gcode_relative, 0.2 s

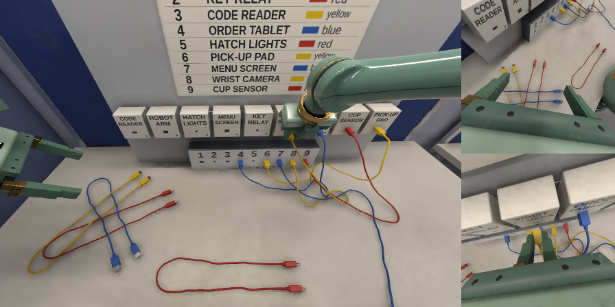R 553 -198 198, 49 -1 -87, -2 -100 0, 16. L 425 316 215, 29 -57 -77, -89 -45 0, 110. Base. Head -3 44. Camera 172 -4 497, 72 -4 -70, -5 -100 0

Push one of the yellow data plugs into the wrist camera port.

T1 G91 G1 X2.9 Y-1.0 Z-0.4 A0.1 B2.5 C-1.0 S0.0
